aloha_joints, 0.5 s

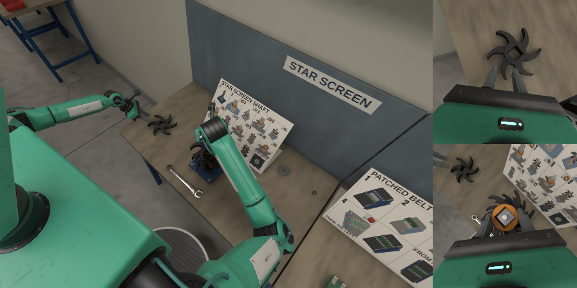R joints 42 15 -55 111 -143 89 20, 545 48 253, 35 37 -86, 73 -68 0, 56. L joints 9 60 -27 87 -99 45 -37, 563 472 67, 44 -34 -83, -61 -80 1, 33. Torso joints 778. Base. Camera 147 -255 956, 46 30 -83, 57 -82 2
[0.156, 1.048, -0.476, 1.519, -1.730, 0.783, -0.648, 0.30, 0.735, 0.270, -0.963, 1.932, -2.503, 1.548, 0.352, 0.51, 0.778, 0.000, 0.000, 0.000]

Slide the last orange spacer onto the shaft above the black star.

[0.156, 1.048, -0.476, 1.519, -1.730, 0.782, -0.649, 0.30, 0.725, 0.273, -0.970, 1.927, -2.512, 1.533, 0.349, 0.36, 0.778, 0.000, 0.000, 0.000]
